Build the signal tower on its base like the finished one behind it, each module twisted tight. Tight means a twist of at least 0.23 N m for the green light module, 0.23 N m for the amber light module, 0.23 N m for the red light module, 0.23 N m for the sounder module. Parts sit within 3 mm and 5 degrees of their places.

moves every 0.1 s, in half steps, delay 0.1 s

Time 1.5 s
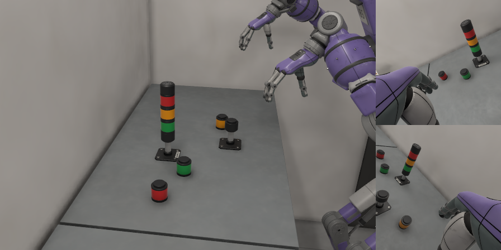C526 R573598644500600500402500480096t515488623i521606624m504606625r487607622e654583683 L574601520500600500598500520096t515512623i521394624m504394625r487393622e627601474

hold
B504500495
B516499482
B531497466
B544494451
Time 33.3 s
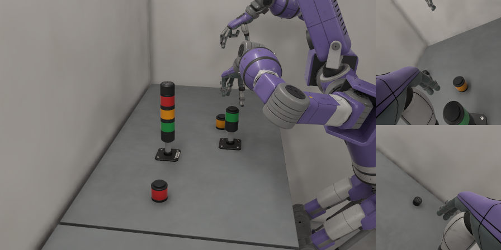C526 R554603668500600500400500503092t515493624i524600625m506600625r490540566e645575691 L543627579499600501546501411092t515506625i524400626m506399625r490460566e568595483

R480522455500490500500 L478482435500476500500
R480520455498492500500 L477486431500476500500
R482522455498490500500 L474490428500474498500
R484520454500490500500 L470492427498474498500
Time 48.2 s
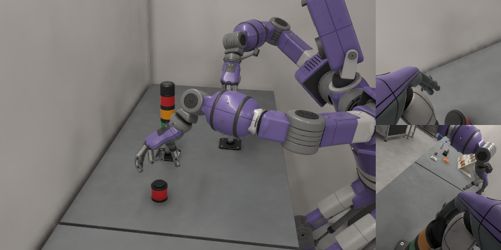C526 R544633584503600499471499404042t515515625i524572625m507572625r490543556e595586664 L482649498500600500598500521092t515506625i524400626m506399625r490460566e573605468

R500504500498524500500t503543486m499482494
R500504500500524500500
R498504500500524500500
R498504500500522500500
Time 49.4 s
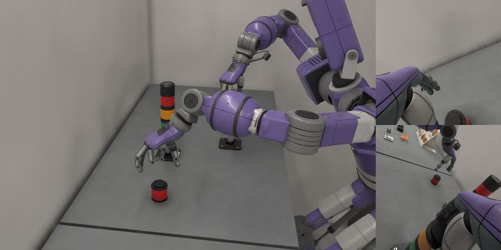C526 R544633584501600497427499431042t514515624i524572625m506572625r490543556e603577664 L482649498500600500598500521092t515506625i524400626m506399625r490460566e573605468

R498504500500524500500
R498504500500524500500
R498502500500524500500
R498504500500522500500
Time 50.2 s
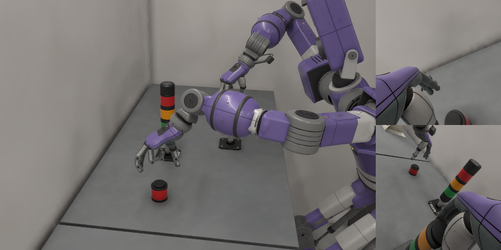C526 R544633585501600497408499460042t515515625i524572625m506571625r490543556e605569658 L482649498500600500598500521092t515506625i524400626m506399625r490460566e573605468

R500504500500524500500
R500504500500524500500
R500504500500524500500
R498504498500524500500
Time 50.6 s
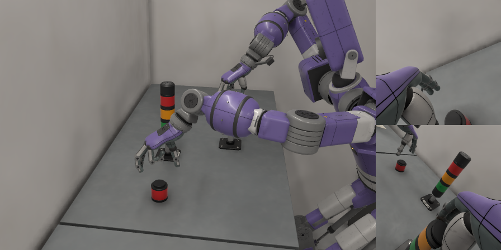C526 R544633585500600496403499477042t515515625i523572625m506572625r490543556e606564654 L482649498500600500598500521092t515506625i524400626m506399625r490460566e573605468

R498502500500524500500
R500504500500524500500
R500504500500522500500
R500504500500518500500
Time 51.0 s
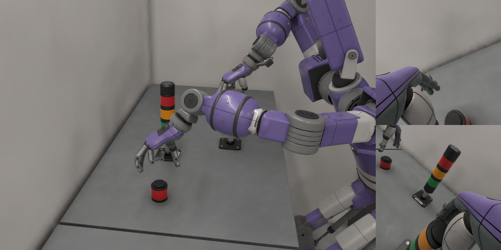C526 R544633585499600496400499494042t514515624i524572625m506572625r490543556e606560649 L482649498500600500598500521092t515506625i524400626m506399625r490460566e573605468

R498502500500514500500
hold
R498504500500506500500
R498504500500506500500
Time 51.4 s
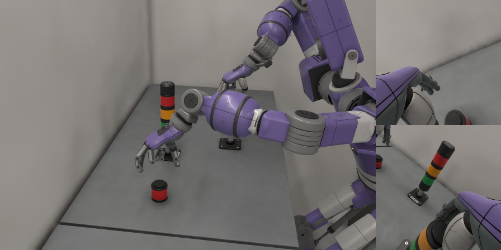C526 R544633585499600496400499500042t513515624i524572625m506572625r490543556e606559647 L482649498500600500598500521092t515506625i524400626m506399625r490460566e573605468

R500504500502506500500
R498504500500506500500t509543485
R498502500500506500500
R500502500500506500500
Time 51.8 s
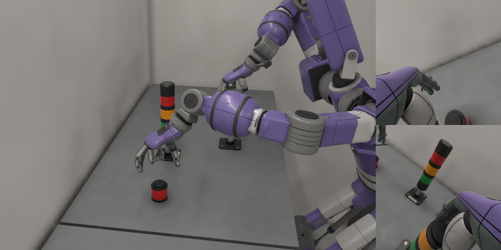C526 R544633585499600496400499504042t513515624i524572625m506572625r490543556e606558646 L482649498500600500598500521092t515506625i524400626m506399625r490460566e573605468

R500504498500506500500
R498504498500506500500
R498504500500506500500
R500500500500498500500
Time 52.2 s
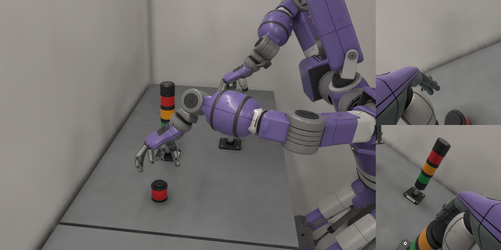C526 R544633585499600497400499508042t513515624i524571625m506572625r490543556e606557645 L482649498500600500598500521092t515506625i524400626m506399625r490460566e573605468

hold
hold
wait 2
R500500498500504500500t509543485
R500500498500508500500e492504500
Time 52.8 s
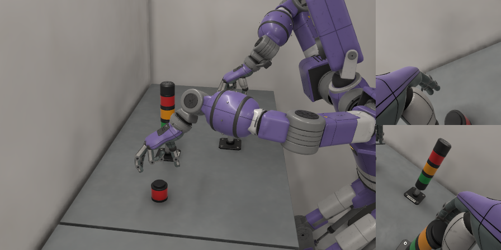C526 R544633585499600497400499506042t514515624i524572625m506572625r490543556e606557645 L482649498500600500598500521092t515506625i524400626m506399625r490460566e573605468

R500500498500508500500
R500500500498508500500e489508504
R500500500500508500500e487510505
R500500500500508500500
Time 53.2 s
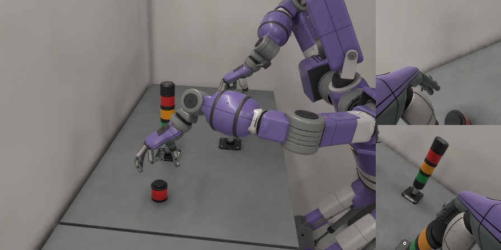C526 R544633585499600496401499511042t514515624i524572625m506572626r490543556e603559646 L482649498500600500598500521092t515506625i524400626m506399625r490460566e573605467

R500500500500508500500e490506500
R500500500500508500500e486508503
R500500500500508500500
R500500498500510500500e489508498
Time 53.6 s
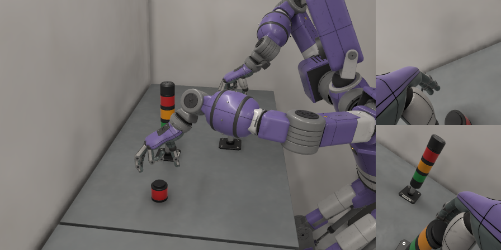C526 R544633585498600497401499516042t514515624i524572625m506572626r490543556e602560647 L482649498500600500598500521092t515506625i524400626m506399625r490460566e573605467

R500500498500508500500
R498500500498506500500t510543486i497476492e489510504
R498500498500506500500e486508503
R500500498500506500500
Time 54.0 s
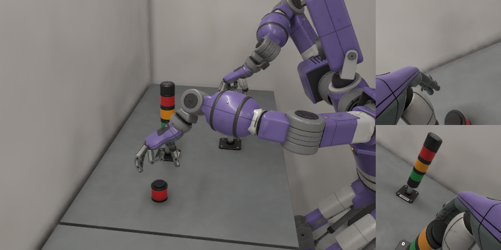C526 R544633585498600497402499520042t514515624i524572625m506572626r490543556e599562647 L482649498500600500598500521092t515506625i524400626m506399625r490460566e573605467

R500500498500506500500e488508501
R500500498500506500500
R500500498500506500500t511543485m499481493e488510501
R500500498500506500500
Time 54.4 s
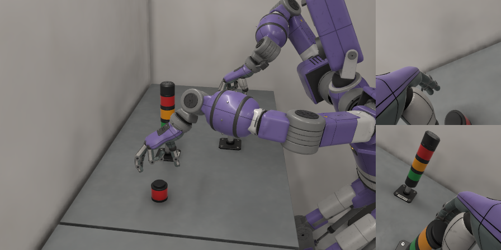C526 R544633585498600497403499524042t514515624i524572625m506572626r490543556e597564648 L482649498500600500598500521092t515506625i524400626m506399625r490460566e573605468

R500500498500506500500e488510502
R500500498500506500500
R500500498500506500500e488510501
R500500498500506500500
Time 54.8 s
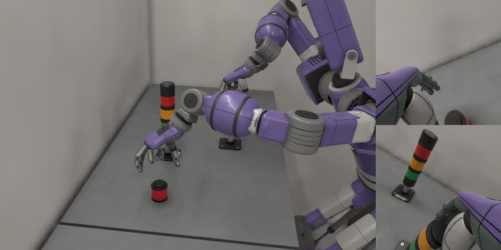C526 R544633585498600497404499526042t514515624i524572625m506571625r490543556e596565648 L482649498500600500598500521092t515506625i524400626m506399625r490460566e573605468

R500500498498506500500e488510501
R500500498500506500500
R499500496500506500500t512544485e489504496
R499500496500506500500
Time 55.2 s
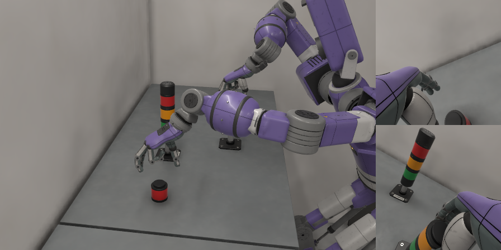C526 R544633585498600497405499530042t514515624i524572625m506572625r490543556e593568648 L482649498500600500598500521092t515506625i524400626m506399625r490460566e573605468

R500500498500506500500
hold
R500500498500500500500
hold
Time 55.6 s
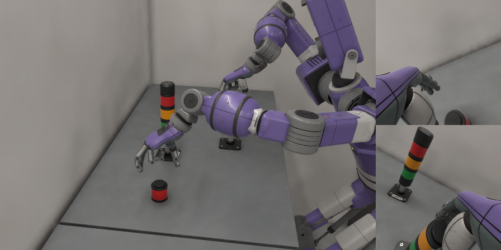C526 R544633585498600497405499532042t513515624i524572625m506572626r490543556e593568648 L482649498500600500598500521092t515506625i524400626m506399625r490460566e573605468

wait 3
Rt510532493i497483495m500487496
Rt503510499i499495499m500496499
Rt500499500i500501500m500501500
Rt500499500i500501500m500501500
Rt501499500i500502500m500502500
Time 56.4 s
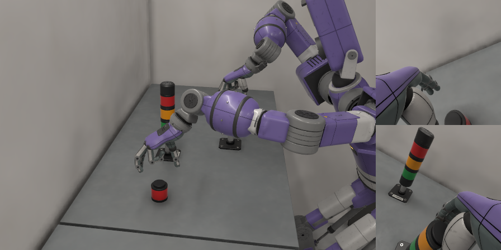C526 R544633585498600497405499531045t513513624i524573625m506573626r490543556e593568648 L482649498500600500598500521092t515506625i524400626m506399625r490460566e573605468

Rt501499500i500502500m500502500
Rt502496500i500506500m500506500r500499502
Rt502493499i500511500m500511499r500499505
Rt501491500i500515500m500514500r500497506
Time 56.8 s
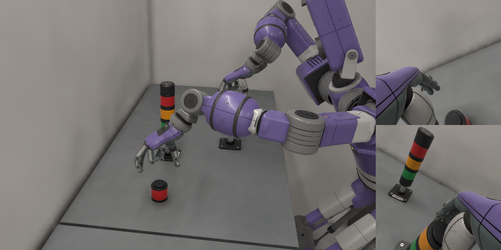C526 R544633585498600497405499532053t514510624i524578625m506578626r490542557e593567648 L482649498500600500598500521092t515506625i524400626m506399625r490460566e573605468

Rt501488500i499516500m500516500r500498506
Rt500487500i499515500m500515500r500499505
hold
Rt500496500r500500502
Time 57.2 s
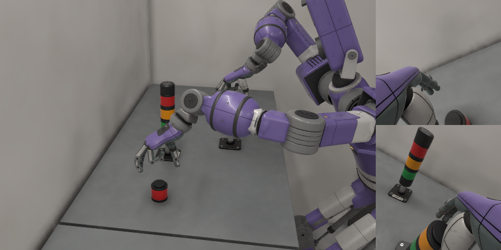C526 R544633585498600497405499532084t515497624i524596626m506596626r490540564e593567648 L482649498500600500598500521092t515506625i524400626m506399625r490460566e573605468

hold
hold
Rt500501500
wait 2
R500498500
R500490500
R500478500
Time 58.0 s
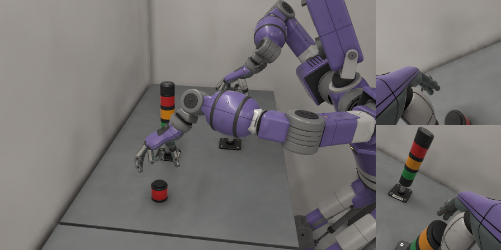C526 R544633585498600497405499532092t515494624i523600626m506600625r490540566e593567648 L482649498500600500598500521092t515506625i524400626m506399625r490460566e573605468

R500468502
R498462502
R498456500
R498456500
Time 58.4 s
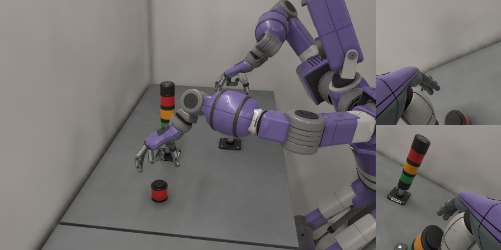C526 R544626585498600497405499532092t515494624i523600626m506600625r490540566e596565649 L482649498500600500598500521092t515506625i524400626m506399625r490460566e573605468

R493460508500498500500
R486470519
R476480532
R467488540500498500500e501522526
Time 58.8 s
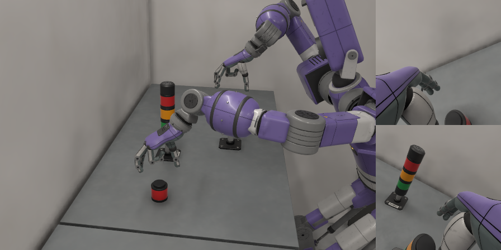C526 R542618588498600497405499531092t515494624i523600626m506600625r490540566e599566651 L482649498500600500598500521092t515506625i524400626m506399625r490460566e573605468

R463494547
R458498552502498500500
R454500555502498500500
R453502557502496500500
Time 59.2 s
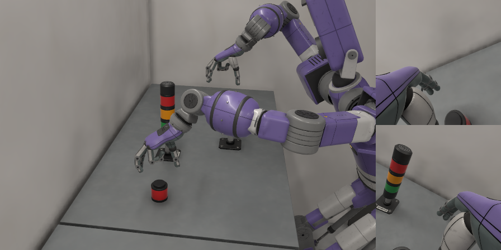C526 R533616598499600498404500529092t515494624i523600626m506600625r490540566e599571657 L482649498500600500598500521092t515506625i524400626m506399625r490460566e573605467

R452508561
R449512566500498500500
R447516566500498500500
R445518567500496502500e494534518
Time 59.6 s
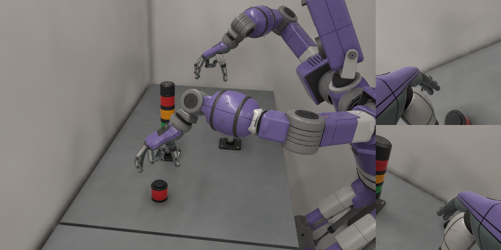C526 R524618610499600498404500527092t515494624i523600626m506600625r490540566e599575660 L482649498500600500598500521092t515506625i524400626m506399625r490460566e573605467

R440520566502496502500
R438522564 L500502500
R438524564500498500500 L500506498
R440528564500496500500 L500516498
